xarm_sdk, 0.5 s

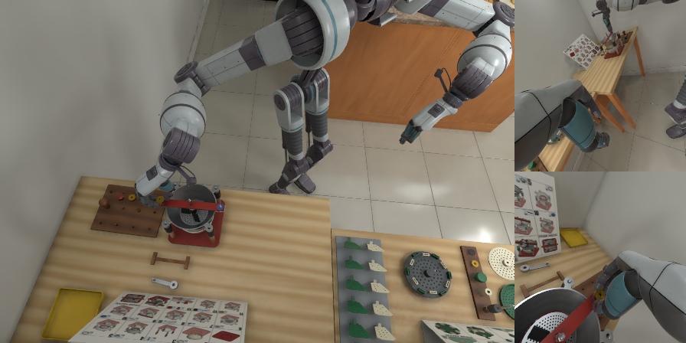R 42 -810 189, 0 -1 -100, -33 -94 1, 19, tips 20 37 153, 34 77 154, 9 76 155. L 414 24 226, -2 -2 -100, 2 100 -2, 23, tips 21 -28 153, 22 -88 154, 9 -54 93. Base. Camera 552 -855 1113, -36 34 -87, 64 77 3
right.set_servo_cartesian([42.3, -810.1, 188.8, 179.6, -0.3, -19.4])
right.set_gripper_position(135)
right.move_thumb(20.2, 37.4, 153.2)
right.move_index(33.6, 76.8, 154.4)
right.move_middle(9.0, 76.5, 154.7)
left.set_servo_cartesian([413.9, 23.6, 225.6, -178.9, -1.3, 178.8])
left.set_gripper_position(165)
left.move_thumb(21.5, -27.9, 153.0)
left.move_index(22.1, -88.5, 154.2)
left.move_middle(8.6, -54.3, 92.9)
base.move(0.0, 0.0, 0.0)

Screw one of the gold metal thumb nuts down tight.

right.set_servo_cartesian([42.4, -809.7, 188.0, 179.9, 0.0, 30.0])
right.set_gripper_position(177)
right.move_thumb(20.0, 34.2, 153.3)
right.move_index(33.7, 80.7, 154.2)
right.move_middle(9.0, 81.0, 154.6)
left.set_servo_cartesian([414.1, 23.4, 225.5, -179.0, -1.3, 178.8])
left.set_gripper_position(166)
left.move_thumb(21.3, -27.6, 153.1)
left.move_index(21.8, -88.5, 154.2)
left.move_middle(8.5, -54.2, 92.6)
